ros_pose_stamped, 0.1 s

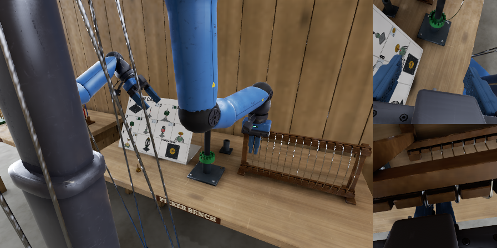R 394 -335 900, 0 0 -100, -6 -100 0, 9. L 353 83 1057, 6 -67 -74, -100 -9 0, 94. Base. Camera -331 -381 1309, 84 38 -40, 40 -92 -3
right_pose: {position: {x: 0.3938, y: -0.3346, z: 0.8996}, orientation: {x: -1.000, y: 0.029, z: 0.000, w: 0.000}}
right_gripper: {position: 0.0088}
left_pose: {position: {x: 0.3534, y: 0.0830, z: 1.0566}, orientation: {x: 0.689, y: -0.629, z: 0.265, w: 0.243}}
left_gripper: {position: 0.0940}
base: {forward: 0.0000, left: 0.0000, turn_left: 0.000}

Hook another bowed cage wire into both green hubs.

right_pose: {position: {x: 0.3981, y: -0.3346, z: 0.8993}, orientation: {x: -1.000, y: 0.029, z: 0.000, w: 0.001}}
right_gripper: {position: 0.0094}
